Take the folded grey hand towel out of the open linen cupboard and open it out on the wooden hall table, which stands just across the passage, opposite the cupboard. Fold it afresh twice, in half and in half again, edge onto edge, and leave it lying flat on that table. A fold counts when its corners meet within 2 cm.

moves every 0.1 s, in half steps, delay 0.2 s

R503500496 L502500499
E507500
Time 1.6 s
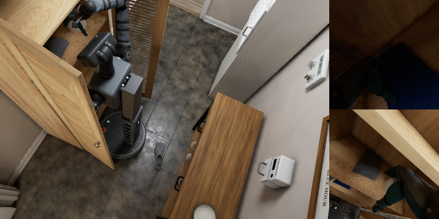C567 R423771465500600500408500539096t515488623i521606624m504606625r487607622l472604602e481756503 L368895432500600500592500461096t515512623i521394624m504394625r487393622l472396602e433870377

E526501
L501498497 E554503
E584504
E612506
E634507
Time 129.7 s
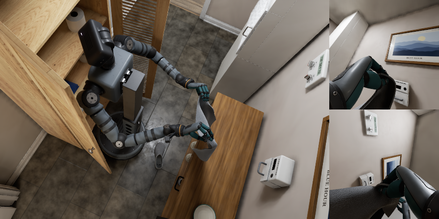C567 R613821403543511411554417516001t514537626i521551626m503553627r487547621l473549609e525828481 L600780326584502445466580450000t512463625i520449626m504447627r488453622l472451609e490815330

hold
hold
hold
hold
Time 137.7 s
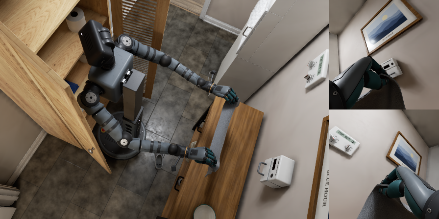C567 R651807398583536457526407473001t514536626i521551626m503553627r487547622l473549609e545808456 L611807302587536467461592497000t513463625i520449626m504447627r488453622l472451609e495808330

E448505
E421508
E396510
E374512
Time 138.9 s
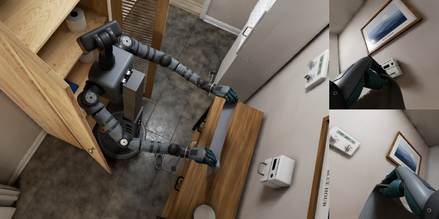C567 R651807398583536457526407473001t514536626i521551626m503553627r487547622l473549609e545808456 L611807302587536467461592498000t513463625i520449626m504447627r488453622l472451609e495808330

E378512
E401510
E427507
E455505
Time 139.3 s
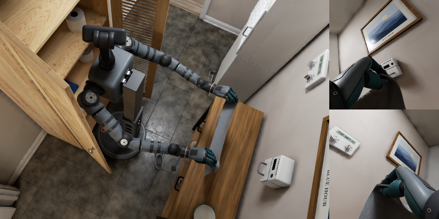C567 R651807398583536457526407473001t514536626i521551626m503553627r487547622l473549609e545808456 L611807302587536467461592498000t513463625i520449626m504447627r488453622l472451609e495808330

hold
hold
hold
hold
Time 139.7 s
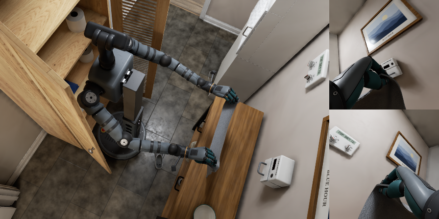C567 R651807398583536457526407473001t514536626i521551626m503553627r487547622l473549609e545808456 L611807302587536467461592498000t513463625i520449626m504447627r488453622l472451609e495808330

hold
hold
hold
hold
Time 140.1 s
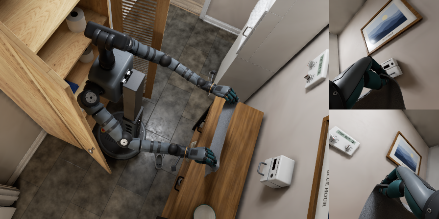C567 R651807398583536457526407473001t514536626i521551626m503553627r487547622l473549609e545808456 L611807302587536467461592498000t513463625i520449626m504447627r488453622l472451609e495808330

hold
hold
hold
hold
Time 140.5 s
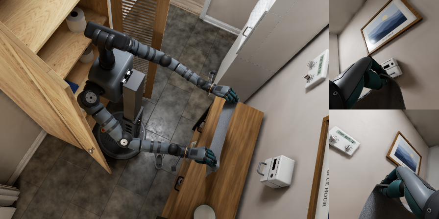C567 R651807398583536457526407473001t514536626i521551626m503553627r487547622l473549609e545808456 L611807302587536467461592498000t513463625i520449626m504447627r488453622l472451609e495808330

hold
hold
hold
hold
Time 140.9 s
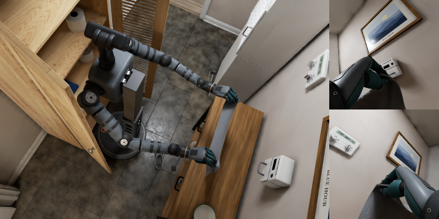C567 R651807398583536457526407473001t514536626i521551626m503553627r487547622l473549609e545808456 L611807302587536467461592498000t513463625i520449626m504447627r488453622l472451609e495808330

hold
hold
hold
hold
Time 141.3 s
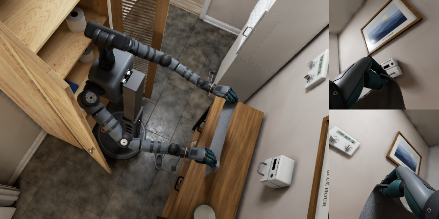C567 R651807398583536457526407473001t514536626i521551626m503553627r487547622l473549609e545808456 L611807302587536467461592498000t513463625i520449626m504447627r488453622l472451609e495808330

hold
hold
hold
hold
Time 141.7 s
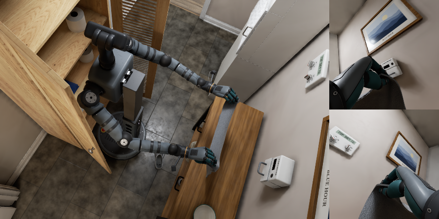C567 R651807398583536457526407473001t514536626i521551626m503553627r487547622l473549609e545808456 L611807302587536467461592498000t513463625i520449626m504447627r488453622l472451609e495808330

hold
hold
hold
hold
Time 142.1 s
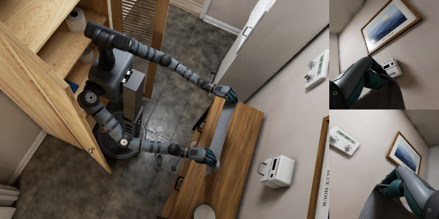C567 R651807398583536457526407473001t514536626i521551626m503553627r487547622l473549609e545808456 L611807302587536467461592498000t513463625i520449626m504447627r488453622l472451609e495808330

hold
hold
hold
hold
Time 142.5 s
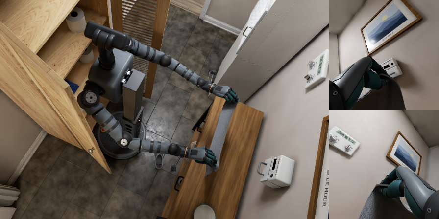C567 R651807398583536457526407473001t514536626i521551626m503553627r487547622l473549609e545808456 L611807302587536467461592498000t513463625i520449626m504447627r488453622l472451609e495808330

hold
hold
R499498511501500502500 L497504511502492499500
R506498519502500506500 L500510521504484501500
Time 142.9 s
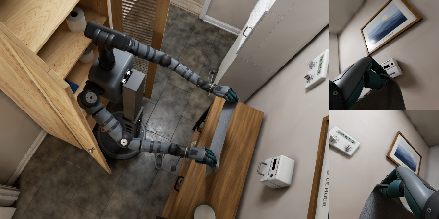C567 R651807398583536457526407473001t514536626i521551626m503553627r487547622l473549609e545808456 L611807302587536467461592498000t513463625i520449626m504447627r488453622l472451609e495808330

R507496521502500508500 L500510521504482501500
R507498521501500508500 L502508520505482503500
R504500520500500506500 L504506520506484506500e509486503
R504502518500502506500 L504502518508488510500e510494505
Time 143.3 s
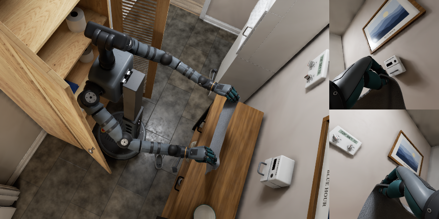C567 R654807402581541457531409472001t514536626i521551626m503553627r487547622l473549609e547805458 L613809307590538480461592495000t513463625i520449626m504447627r488453622l472451609e495805329

R504504520497502505500e505486496 L506502517509492514500e512496511
R502504518497502503500e503492491 L507500515509496514500e515494514
R497506509499502503500e501496491 L503500510507498508500e513494513
Re502496493
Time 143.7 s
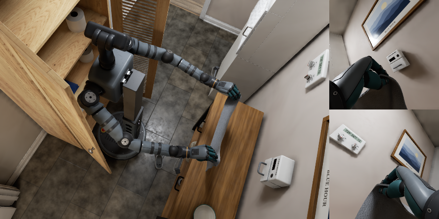C567 R656808406579543456533410472001t514536626i521551626m503553627r487547622l473549609e548803458 L615810310588546488454589497000t513463625i520449626m504447627r488453622l472451609e497804330

hold
hold
L492498502
hold
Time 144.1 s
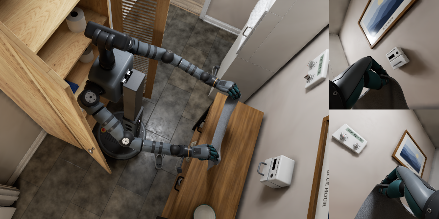C567 R656809407578543455534410472001t514536626i521551626m503553627r487547622l473549609e548803458 L616811310587548489452588499000t513463625i520449626m504447627r488453622l472451609e497805330

R490498501
R488496502 L490498503
hold
hold
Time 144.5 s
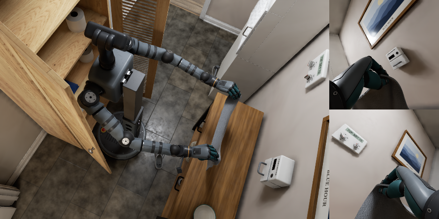C567 R656808407578543455534410472001t514536626i521551626m503553627r487547622l473549609e547804459 L616811310587548489452588499000t513463625i520449626m504447627r488453622l472451609e497805330

hold
hold
hold
hold
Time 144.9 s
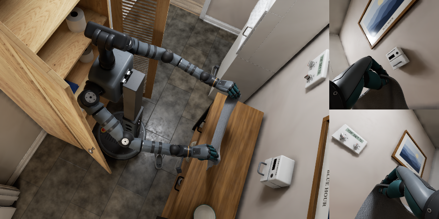C567 R655808407578543455534410472001t514536626i521551626m503553627r487547622l473549609e547804459 L615811310587548489452588499000t513463625i520449626m504447627r488453622l472451609e496805330

hold
hold
hold
hold
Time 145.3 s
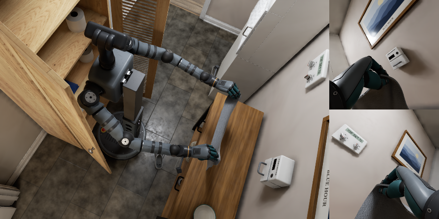C567 R655808407578543455534410472001t514536626i521551626m503553627r487547622l473549609e547804459 L615811310587548489452588499000t513463625i520449626m504447627r488453622l472451609e496805330

hold
hold
R492498501501500502500
R494502500503496510500 L495498504502504508500
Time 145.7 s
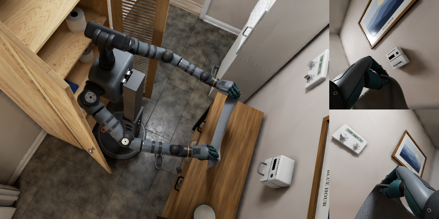C567 R655808407578543455534410472001t514536626i521551626m503553627r487547622l473549609e547804459 L615811310587548489452588499000t513463625i520449626m504447627r488453622l472451609e496805330

R496506499506490519500 L497498505505508515500
R495504497507490521500 L498500507504508518500
R494506496509490522500 L498500507504508518500
R495506497509490522500e501498470 L497500505506508519500
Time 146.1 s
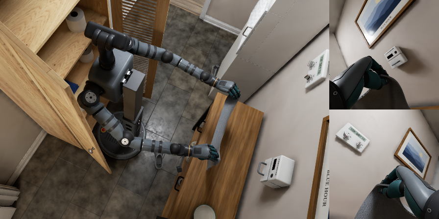C567 R656810407575552460544415471001t514536626i521551626m503553627r487547621l473549609e547806458 L616811310583555487445584503000t513463625i520449626m504448627r488453622l473451609e498808334

R493508498507490521500 L497500503506508517500
R494500500504492511500 L496496501503506510500
hold
hold
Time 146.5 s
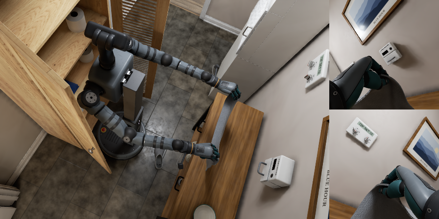C567 R656812407569566469559425470001t514536626i521551626m503553627r487547621l473549609e547806454 L616812311574565485435576509000t513464625i520450626m504448627r488453622l472451609e500808337

hold
hold
hold
hold
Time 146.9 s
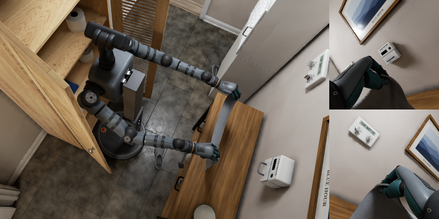C567 R656812407569566470559425470001t514536626i521551626m503553627r487547621l473549609e547806453 L616812311574566485435575510000t513464625i520450626m504448627r488453622l473451609e500808337

hold
hold
hold
hold
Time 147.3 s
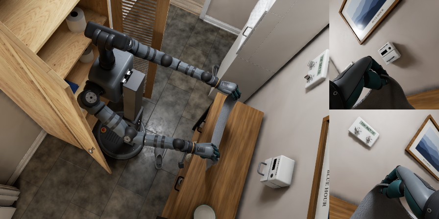C567 R656812407569566470559425470001t514536626i521551626m503553627r487547621l473549609e547806454 L616812311574566485435575510000t513464625i520450626m504448627r488453622l473451609e500808337

hold
hold
hold
hold
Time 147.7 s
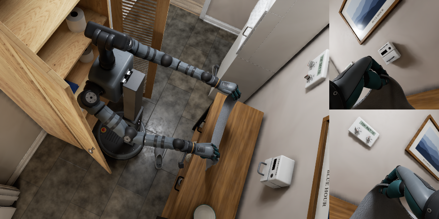C567 R656812407569566470559425470001t514536626i521551626m503553627r487547621l473549609e547806454 L616812311574566485435575510000t513464625i520450626m504448627r488453622l473451609e500808337

hold
hold
hold
R468498512 L466500513
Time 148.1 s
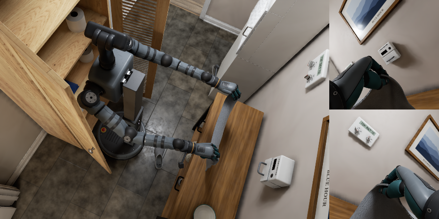C567 R656812407569566470559425470001t514536626i521551626m503553627r487547621l473549609e547806454 L616812311574566485435575510000t513464625i520450626m504448627r488453622l473451609e500808337

R440498524 L438498524499504498500
R424496531 L424496531
R423494529 L424494531502504499500
R462500512e493498538 L463498514e476502478
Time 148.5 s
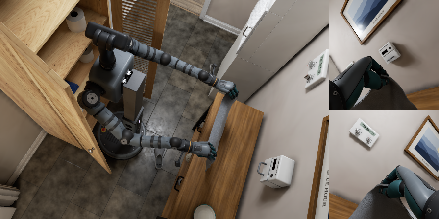C567 R646811411569566470559425470001t514536626i521551626m503553627r487547621l473549609e542813465 L606811315574565483436576510000t513464625i520449626m504448627r488453622l473451609e491817333

R514504491500500500500e517472494 L517504493500498500500e513466483
R551504477e531456460 L553506476500496500500e540446493
R562502471e536446442 L563502473e552436504
R559500475e532446429 L557500475501496502500e556432518
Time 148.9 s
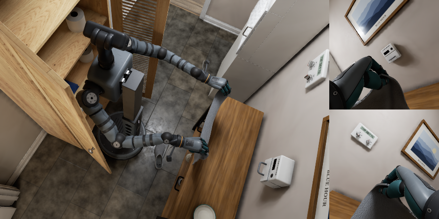C567 R645812412569565470559424471001t514536626i521551626m503553627r487547621l473549609e544810467 L605812316574565483436576511000t513464625i520449626m504448627r488453622l473451609e491813330

R534530487502500508500e517466436 L532530483501498510500e544456526
R505570496507500517500e505488452 L506568494503500516500e530484528
R492580501508502518500e501498464 L492580502504500518500e519496525
R488568502507502515500e500498468 L489568506503500516500e514498518
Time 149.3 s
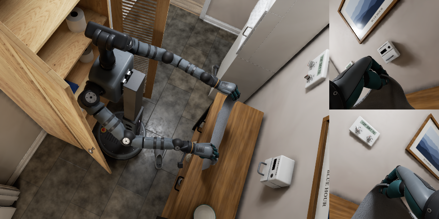C567 R656818407566569471562428469001t514536626i521551626m503553627r487547621l473549609e548803455 L616818311570569485431572510000t513464625i520450626m504448627r488453622l473451609e500804334

R488560502506502513500e500498466 L489562506503500516500e515496520
R480568504507502517500e498502473 L484568509504500518500e513502521
R467582509509502520500e494512489 L471582514505500522500
R460584513509500520500e490522503 L461586517505500522500t504478492
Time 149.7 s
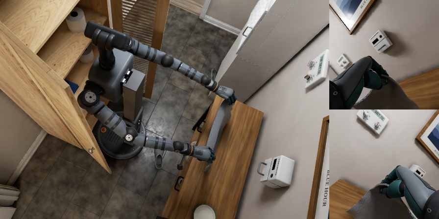C567 R654836408555579475571439464001t514536626i521551626m504553627r487547621l473549609e547804450 L614836311560579488422561513000t513464625i520450625m504448626r488453622l473451609e502805337

R460568513507500515500e491526511 L461570515503500516500
R468542511505500509500e493518511 L468544512503500510500
R478516505 L482516508501500504500
hold
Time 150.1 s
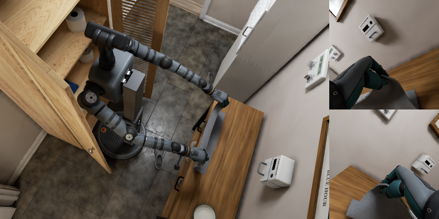C567 R649851410546586479577449461001t514536626i521550626m504553627r487547621l473549609e545809452 L608851314550586490415551514000t513464625i520450625m504448626r488453622l473451609e499811338

R492496501
hold
hold
L493498504
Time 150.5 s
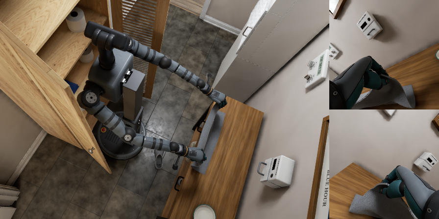C567 R648853411545587479577450461001t514536626i521550626m504553627r487547621l473549609e545809452 L607852314549586490415550514000t513464625i520450625m504448626r488453622l473451609e499811338

hold
R491494499
hold
hold
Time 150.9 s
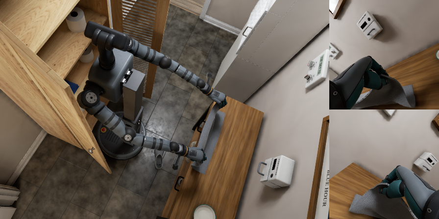C567 R648852411545587479577450461001t514536626i521550626m504553627r487547621l473549609e545809452 L607852314549586490415550514000t513464625i520450625m504448626r488453622l473451609e499811338

hold
hold
hold
hold
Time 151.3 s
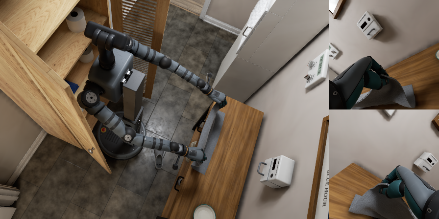C567 R648852410545587479577450461001t514536626i521550626m504553627r487547621l473549609e545809452 L607852314549586490415550514000t513464625i520450625m504448626r488453622l473451609e499811338

hold
hold
hold
hold
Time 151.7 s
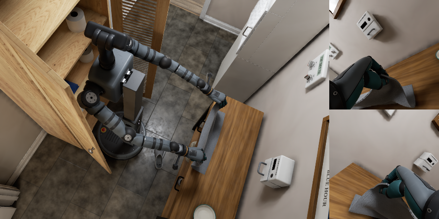C567 R648852410545587479577450461001t514536626i521550626m504553627r487547621l473549609e545809452 L607852314549586490415550514000t513464625i520450625m504448626r488453622l473451609e499811338

hold
hold
hold
hold
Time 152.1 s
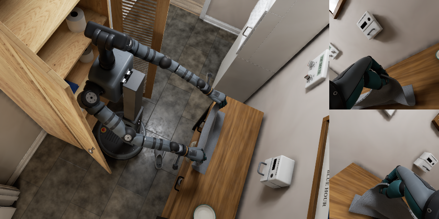C567 R648852410545587479577450461001t514536626i521550626m504553627r487547621l473549609e545809452 L607852314549586490415550514000t513464625i520450625m504448626r488453622l473451609e499811338

hold
hold
hold
hold
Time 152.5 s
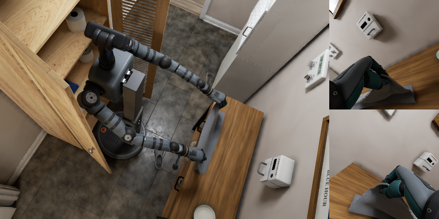C567 R648852410545587479577450461001t514536626i521550626m504553627r487547621l473549609e545809452 L607852314549586490415550514000t513464625i520450625m504448626r488453622l473451609e499811338

hold
hold
hold
hold
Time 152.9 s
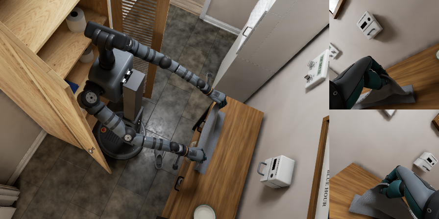C567 R648852410545587479577450461001t514536626i521550626m504553627r487547621l473549609e545809452 L607852314549586490415550514000t513464625i520450625m504448626r488453622l473451609e499811338

hold
hold
hold
hold
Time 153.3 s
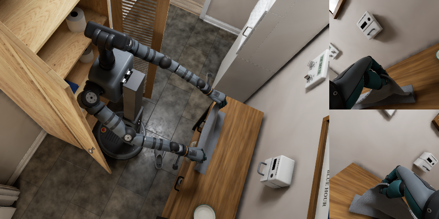C567 R648852410545587479577450461001t514536626i521550626m504553627r487547621l473549609e545809452 L607852314549586490415550514000t513464625i520450625m504448626r488453622l473451609e499811338

hold
hold
R489484499497500499500 L493474504499500498500
R489470499497500497500 L493452504499502496500
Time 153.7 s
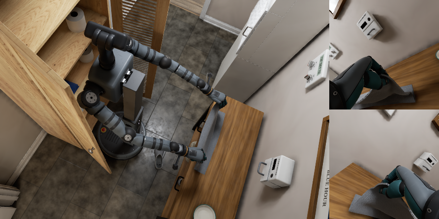C567 R648852410545587479577450461001t514536626i521550626m504553627r487547621l473549609e545809452 L607852314549586490415550514000t513464625i520450625m504448626r488453622l473451609e499811338

R489474504499500496500 L492456502499502496500
R486486502499500496500e500502513 L490476503499502496500
R480502504499498496500e493512517 L483496506499504496500
R473514507499498496500e486524521 L474514511499506498500e483524499
